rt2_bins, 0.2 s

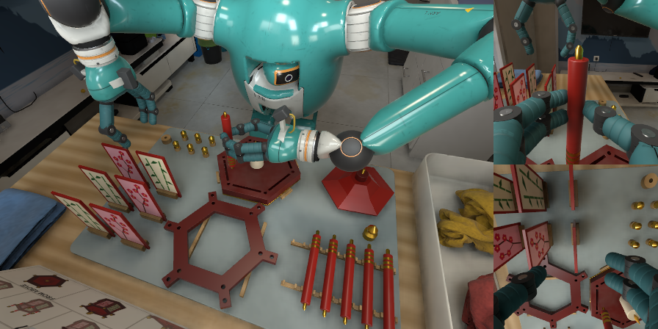R 552 -177 1020, 0 0 -100, -100 0 0, 60, tips 0 -39 145, 12 38 147, -12 38 147. L 493 6 990, -4 -99 -12, -100 4 0, 11, tips 0 15 144, 12 -14 146, -12 -14 146. Base. Camera 848 190 1340, -62 -27 -74, -33 94 -7

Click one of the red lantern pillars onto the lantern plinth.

0 128 128 128 128 128 128 133 128 128 128 128 128 128 128 128 128 123 123 126 129 126 117 255 128 128 128 128 128 128 128 128 128 128 128 128
